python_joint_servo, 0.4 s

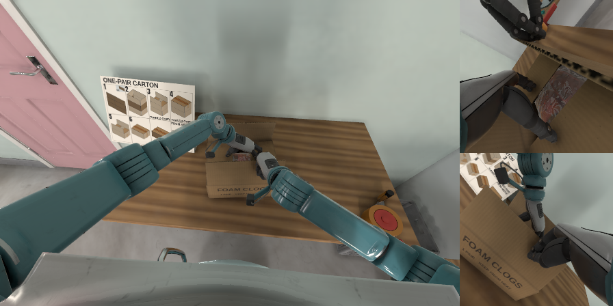R joints 20 26 -56 116 -8 -71 54, 415 -74 983, 21 4 -98, 96 18 21, 0, tips 15 49 122, 22 46 124, 7 49 125. L joints 53 1 -60 39 77 -51 -75, 526 -15 917, 18 -1 -98, -1 100 -1, 96, tips 13 12 123, 21 -106 124, 4 -105 125. Torso joints 477. Base. Head 4 54. Camera 96 5 1525, 59 4 -81, 7 -100 0
right.servo_j([0.354, 0.461, -0.984, 2.018, -0.146, -1.243, 0.943])
right.gripper.move(0.000)
right.move_thumb(0.015, 0.049, 0.122)
right.move_index(0.022, 0.046, 0.124)
right.move_middle(0.007, 0.049, 0.125)
left.servo_j([0.917, 0.016, -1.041, 0.688, 1.349, -0.882, -1.312])
left.gripper.move(0.096)
left.move_thumb(0.013, 0.012, 0.123)
left.move_index(0.021, -0.106, 0.124)
left.move_middle(0.004, -0.105, 0.125)
torso.move(0.477)
base.move(0.000, 0.000, 0.000)
head.move(0.070, 0.942)

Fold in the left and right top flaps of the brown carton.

right.servo_j([0.352, 0.421, -0.984, 1.802, -0.192, -1.055, 0.973])
right.move_thumb(0.019, 0.075, 0.106)
right.move_index(0.019, 0.028, 0.113)
right.move_middle(0.005, 0.038, 0.118)
left.servo_j([0.918, 0.012, -1.040, 0.680, 1.352, -0.884, -1.316])
left.move_thumb(0.016, 0.011, 0.123)
left.move_index(0.021, -0.107, 0.124)
left.move_middle(0.005, -0.106, 0.125)
head.move(0.068, 0.943)
